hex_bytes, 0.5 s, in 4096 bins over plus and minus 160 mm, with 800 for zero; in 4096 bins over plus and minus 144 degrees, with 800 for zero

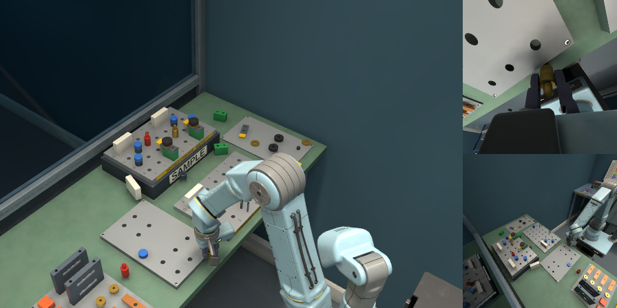R -29 1170 910, 0 100 0, 89 0 45, 22. Base. Camera 2070, 2 66 75, 100 -4 0

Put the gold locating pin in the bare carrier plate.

80D810776800800800D85800800800
